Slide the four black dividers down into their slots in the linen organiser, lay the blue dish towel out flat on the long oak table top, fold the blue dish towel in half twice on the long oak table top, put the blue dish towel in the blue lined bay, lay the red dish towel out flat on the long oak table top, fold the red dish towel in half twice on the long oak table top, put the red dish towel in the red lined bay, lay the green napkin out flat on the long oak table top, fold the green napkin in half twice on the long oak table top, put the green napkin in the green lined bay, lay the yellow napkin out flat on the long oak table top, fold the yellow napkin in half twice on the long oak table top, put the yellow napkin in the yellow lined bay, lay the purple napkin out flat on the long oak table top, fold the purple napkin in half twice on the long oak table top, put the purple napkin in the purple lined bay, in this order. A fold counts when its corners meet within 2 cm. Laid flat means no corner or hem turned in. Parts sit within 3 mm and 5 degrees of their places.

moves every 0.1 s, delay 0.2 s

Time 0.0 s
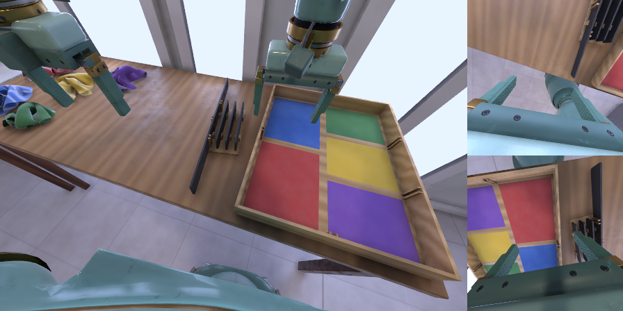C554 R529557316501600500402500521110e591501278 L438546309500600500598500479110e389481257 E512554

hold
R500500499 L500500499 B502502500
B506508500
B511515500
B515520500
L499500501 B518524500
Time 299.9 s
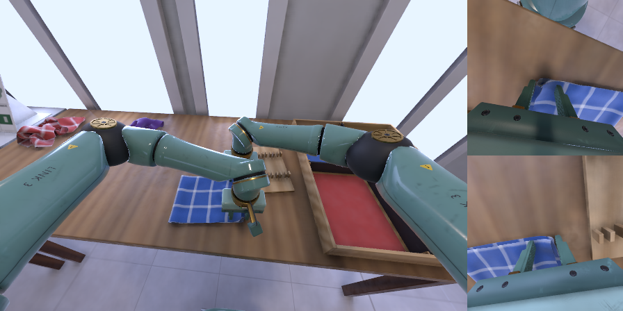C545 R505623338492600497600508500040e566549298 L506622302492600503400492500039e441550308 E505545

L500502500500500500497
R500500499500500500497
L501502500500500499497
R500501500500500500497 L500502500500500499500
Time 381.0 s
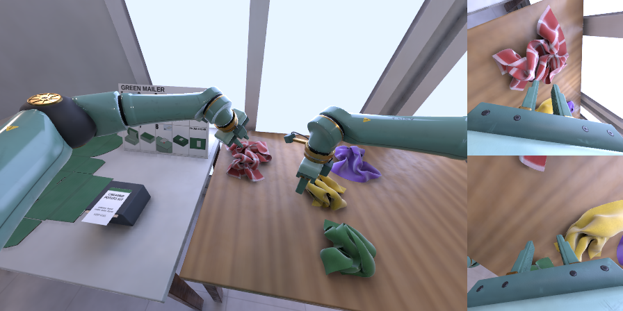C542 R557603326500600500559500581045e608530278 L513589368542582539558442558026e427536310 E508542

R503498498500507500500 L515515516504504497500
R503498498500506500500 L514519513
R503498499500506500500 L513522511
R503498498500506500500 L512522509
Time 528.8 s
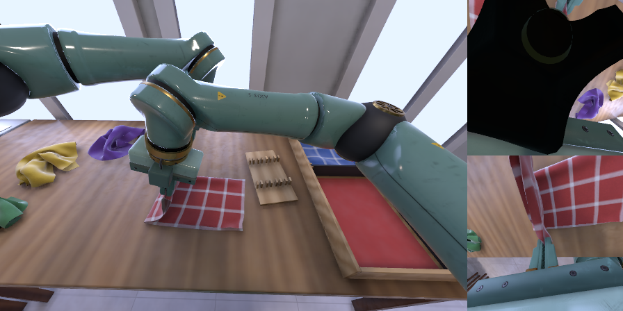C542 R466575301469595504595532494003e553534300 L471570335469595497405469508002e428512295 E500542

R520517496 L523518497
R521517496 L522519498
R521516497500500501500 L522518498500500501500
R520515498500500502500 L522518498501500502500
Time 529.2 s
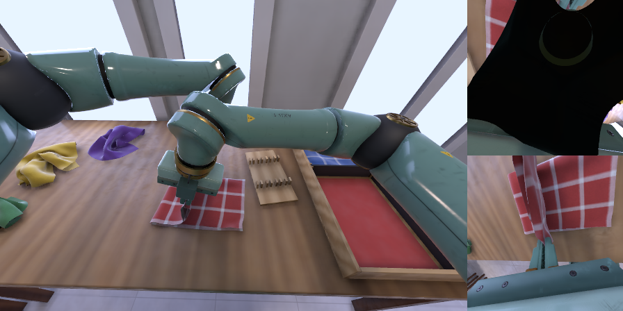C542 R475583300469595504595532494003e563539301 L481578334469595497405469508002e436517297 E500542

R518515498500500503500 L522518498501500503500
R517515498500499503500 L521519498501501504500e525516502
R517516498500499504500 L520520498501501504500
R516517498500500504500 L519520498501500504500
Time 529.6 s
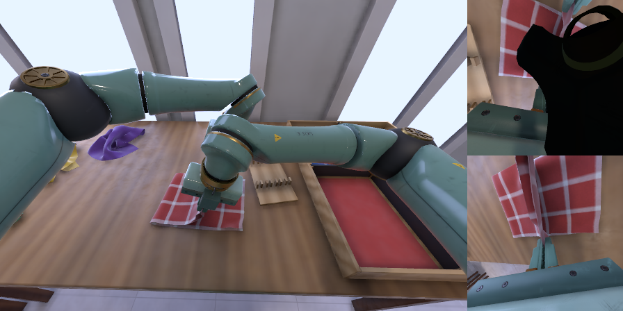C542 R483590299465594504594535494003e573545300 L490586334465594497406466508002e446523299 E500542

R516516498501500504500 L518519498501500504500
R515515498501500504500 L517518498501501503500
R511511499500500503500 L512514498500501502500
R507506499 L507508499500500502500
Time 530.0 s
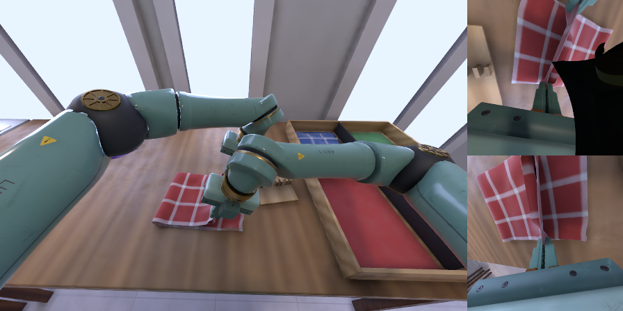C542 R491597298460591505591540495003e583552297 L499595333460591497409460508002e458529299 E500542

R503502499 L503503499
hold
hold
hold
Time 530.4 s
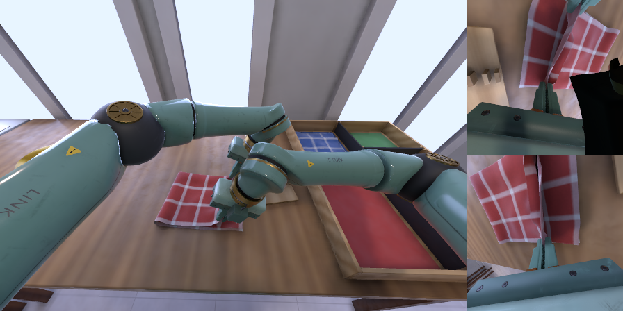C542 R493599298458591505591542495003e588555295 L502598332458591498410458508002e464533297 E500542

hold
R501500499500500501500 L502501500
R503502499500500502500 L504503500501500501500
R506504499500500502500 L506506500501500502500
R508505498501500502500 L508507499500501502500
R508506498501500503500 L509508499500501503500
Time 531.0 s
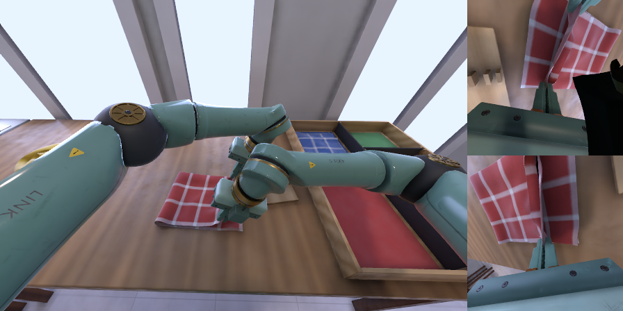C542 R494600298457590505590543495003e590556294 L502599332457590498410458508002e465533297 E500542

R507506498500500503500 L509507500
R506505499 L507505500501500502500
R504503499500500501500 L504503499
hold
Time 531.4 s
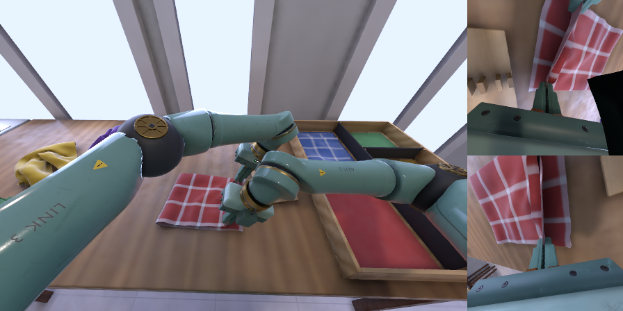C542 R497603298454589505588546495003e594559291 L506602332454589498411455509002e472537295 E500542

R500500499
hold
hold
R500500499500500500515 L500500500500500500514
hold
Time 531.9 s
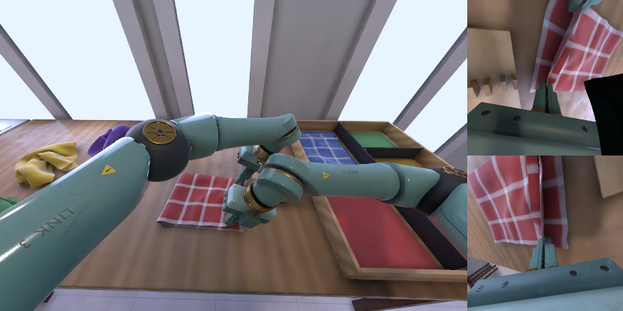C542 R498604298453588505588547495003e596560290 L507603332453588498412454508002e474538294 E500542

hold
L500499499
hold
R500499500
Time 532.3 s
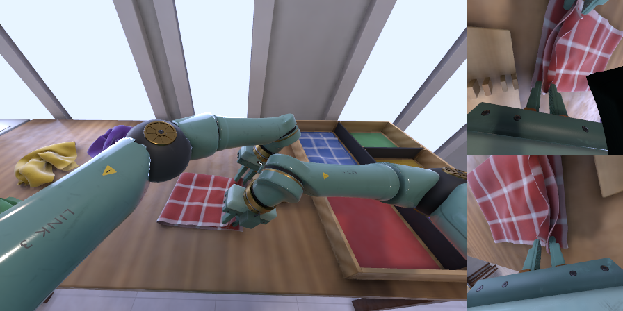C542 R498604298453588505588547495018e596560290 L507603332453588498412454508016e474538294 E500542

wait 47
R501497499 L501496499
R503493499 L503493499
R506488499 L506488499
R508484499 L507484499
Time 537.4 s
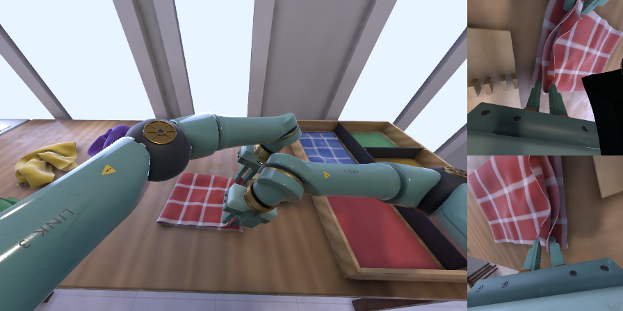C542 R499603298453588505588547495018e596560290 L507602332453588498412454508016e474537294 E500542

R507482499500500498500 L505482500500500498500
R505481499500500495500 L504481500500500495500
R503481499499500492500 L501481500500500492500
R501482498499500491500 L499482500500499492500
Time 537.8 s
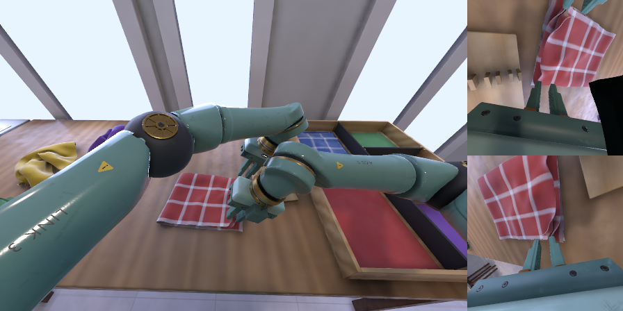C542 R502596298455589505589545495018e598556290 L510596332455589498411455508016e476534293 E500542

R500487498500500493500 L499487500499499494500
R500492499500500496500 L500491500499500496500
R501496499
L500498500500500499500
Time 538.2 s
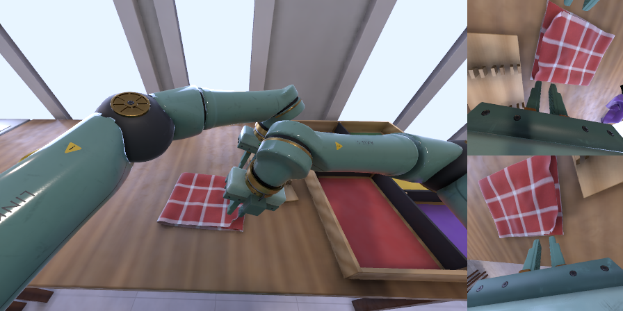C542 R503590297465594505593535495018e594547294 L510589332465593497407465508016e469529295 E500542

hold
hold
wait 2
R498501500500500499482 L498501499500500499484
R496502500500500497500 L496503499500500498500
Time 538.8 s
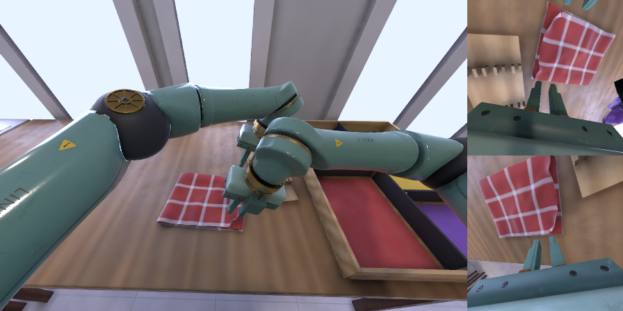C542 R503589297465594505594535495018e593546294 L510588332466594497406466508016e468528295 E500542

R493505501500500496500 L492506499500499496500
R490507501500500495500 L489508498500499494500
R488509501500500494500 L487509498499500494500
R488509501500500493500 L487509498499500494500
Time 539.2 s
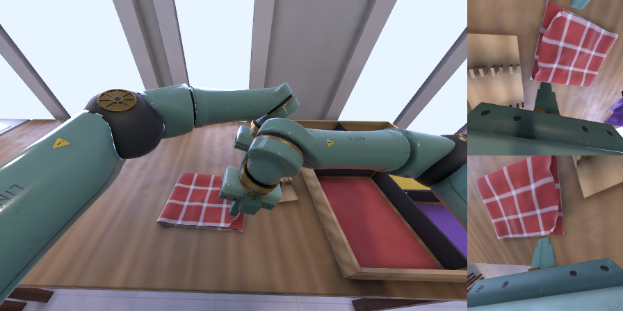C542 R501590297469595504595531495000e590545296 L508590332469595497405469508000e464529297 E500542

R489509500499500493500 L487510497500500493500
R489509500499501494500 L487510497500499493500
R491512500500501494500 L490511498499499494500
R495514500500500494500 L494514499499500494500
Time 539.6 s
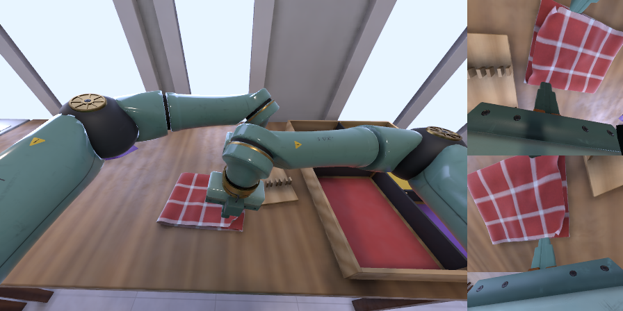C542 R496595298478598503597522494000e580544299 L503594332478598497403479508000e451532300 E500542

R497515500500500495500 L496515499500500494500
R498515500500500495500 L496515500500500495500
R503512499500500495500 L500512500499500496500
R509508498500500496500 L506507499500500497500
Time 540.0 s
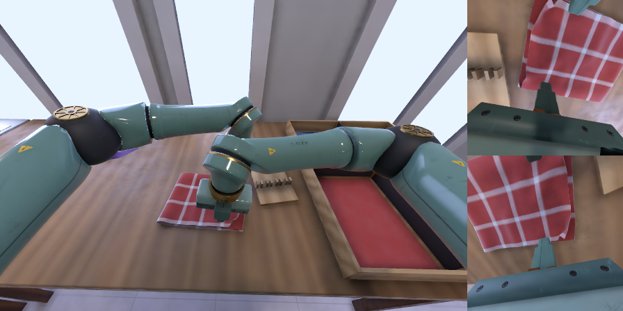C542 R493601298487599503599513493000e572544300 L500600331488599496401488507000e442537301 E500542

R514503497500500497500 L512503498500499498500
R517501496500500497500 L514501499500500498500
R518501496500500497500 L514502500500500498500
R516502496500500497500 L512502500500500498500
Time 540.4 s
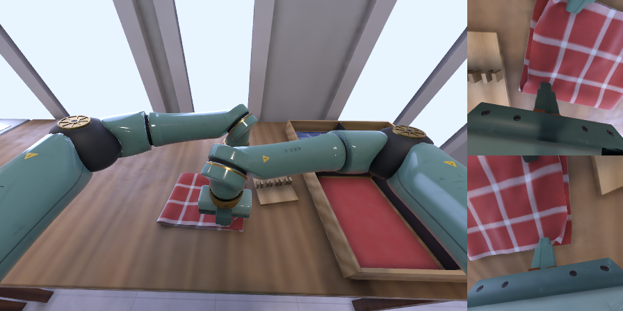C542 R497605298493600503600507493000e572544300 L502604331492600495400493507000e442541301 E500542

R510503498500500497500 L509503499500500498500
R504504499500500496500 L504503499500500498500
L501502499
R501501499 L500501499500500499500
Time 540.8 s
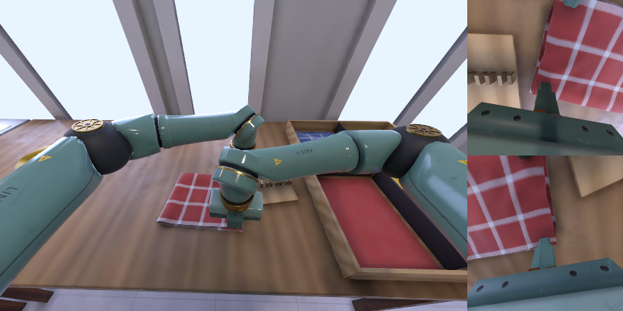C542 R503606296498600503600503493000e576544300 L507605331495600495400495507000e445542301 E500542

Le499505499
hold
hold
R500496500499500500528 L500497500500500500528
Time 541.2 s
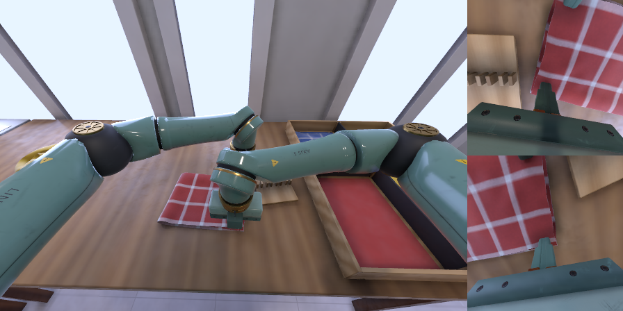C542 R503606297500600503600500494000e575543300 L507606331497600495400497507000e445544301 E500542

R499490500 L499491500
R497481501501500500500 L497482499499500500500
R496474503502500500500 L494475499498500499500
R494472504502500500500 L490472499497500499500
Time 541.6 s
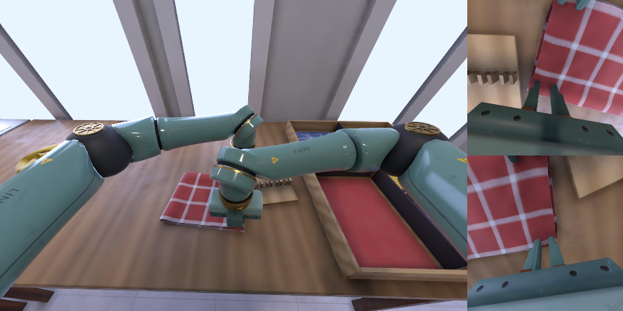C542 R503605297500600502600500493028e575542300 L507605331497600495400497507028e445543301 E500542

R492475504503500500500 L489474499495500498500
R493481502 L491479500
R495487501 L495486500498500499500
R498493500501500500500 L498493499
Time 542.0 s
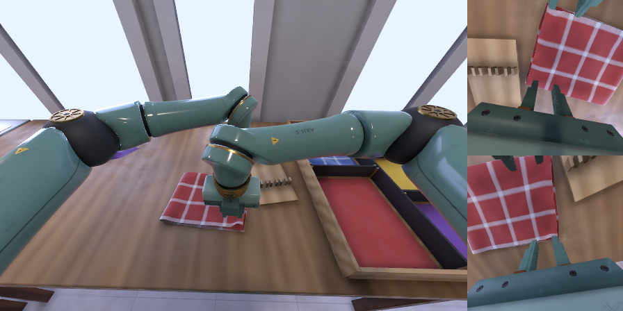C542 R501594299500600506600500494028e573535300 L503594331499600490400500507028e441537301 E500542

hold
hold
hold
R500502500
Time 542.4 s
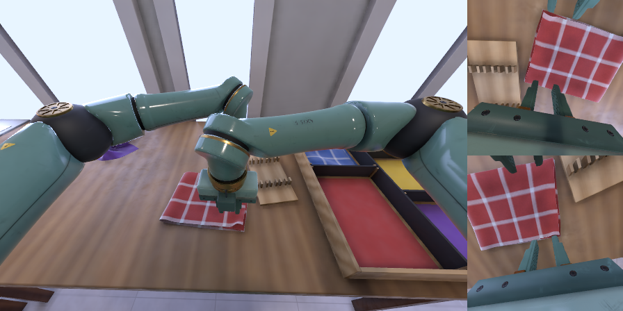C542 R500590299500600507600500493028e571532300 L502590331500599488400501507028e440535301 E500542

R500505499499501500500
R500510499499502500500
R499513499499502500500
R499515498498502500500
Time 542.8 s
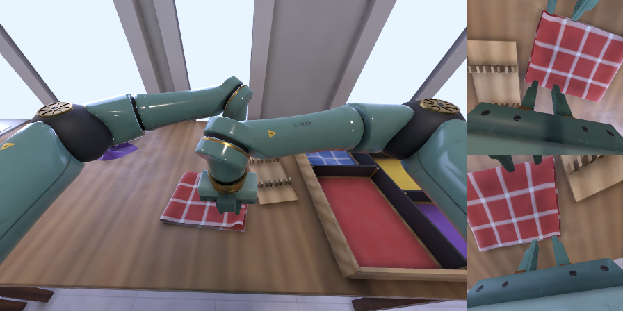C542 R500592299500600506600500492028e571533300 L502590331500599488400501507028e440535301 E500542

R500515498498502500500 L500499500
R500516499498502500500
R499516499
R500515498500501500500
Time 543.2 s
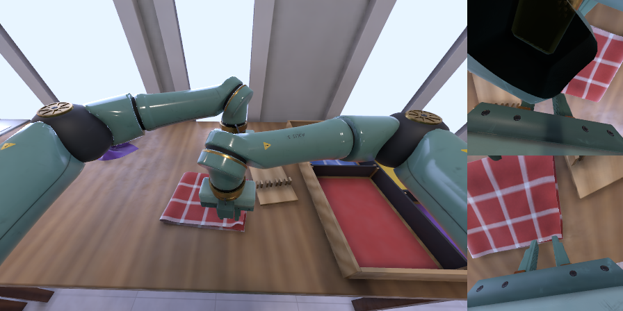C542 R499599298500600503599500489028e571538300 L502590331500599488400501507028e440535301 E500542

R500513498
R500511498
R500507499
hold
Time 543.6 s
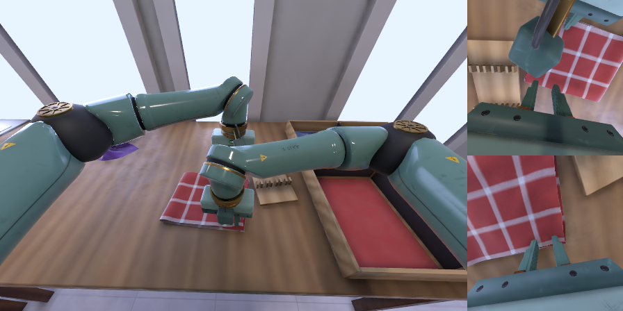C542 R499606298501600503599500488028e570542301 L502590331500599488400501507028e440535301 E500542

hold
R500501499
R500501499499500500495
hold
hold
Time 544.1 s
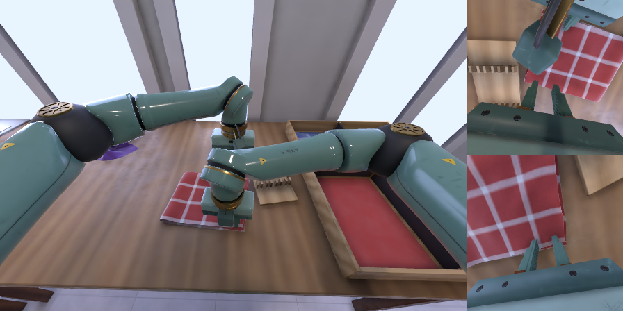C542 R499607298500600503599500488028e570543301 L502590331500599488400501507028e440535301 E500542

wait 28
R500496500
R500491500
R499483500501500501500
R497475501502499501500
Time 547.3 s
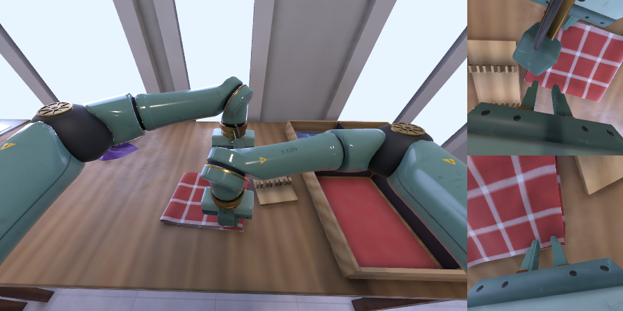C542 R499606298500600502599500488023e571543300 L502590331500599488400501507028e440535301 E500542

R495472501502500500500
R495474502503500499500
R496481502
R497488501501500500500
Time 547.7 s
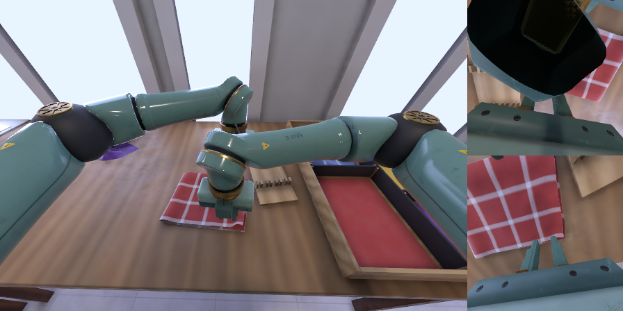C542 R498597299500600504599501488023e570537301 L502590331500599488400501507028e440535301 E500542

R498494501
hold
hold
hold
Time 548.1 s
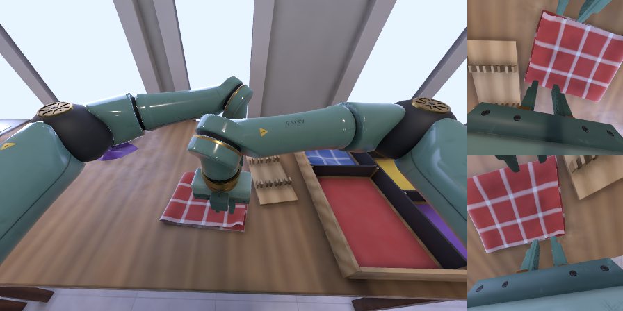C542 R497591299500600507599501488023e568533300 L502590331500599488400501507028e440535301 E500542

R502501499500500499521
R504504499500500498500
R506509498499500497500
R508513497498500496500
R510514497497500495500
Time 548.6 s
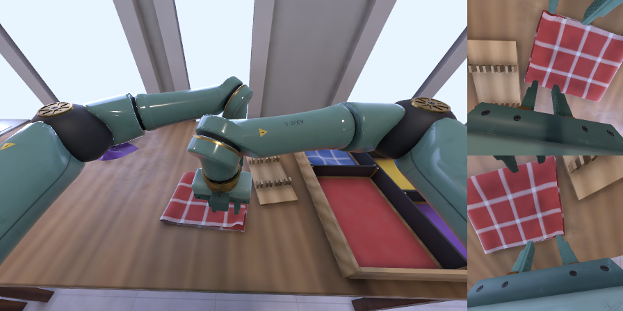C542 R497592299501600506599499488044e568533300 L502590331500599488400501507028e440535301 E500542

R511514497497501495500
R510514497498501496500
R508514498499500496500
R505515499
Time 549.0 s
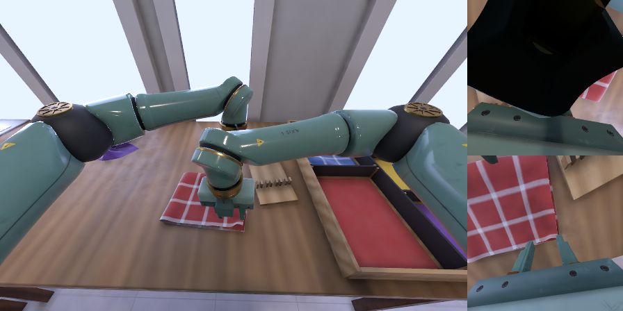C542 R501598298508600502599492488044e569535301 L502590331500599488400501507028e440535301 E500542

R502515499
R501511499
R500506500
hold
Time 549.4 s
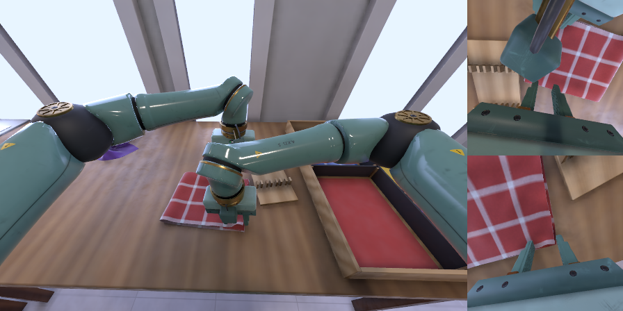C542 R504605298512599501599488488044e569539301 L502590331500599488400501507028e440535301 E500542

hold
hold
R498502499500500500487
R497502498
R497501498
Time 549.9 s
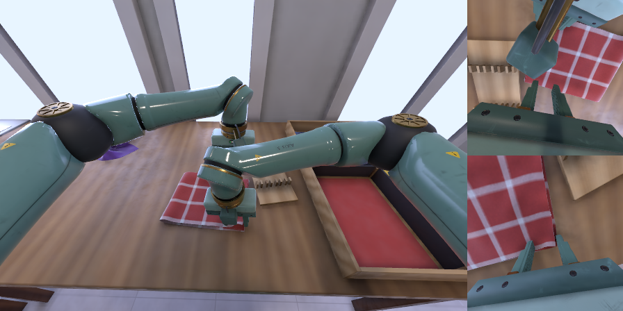C542 R504606298511599501599489488044e569539301 L502590332500599488400501507028e440535301 E500542

R497501498
hold
hold
hold
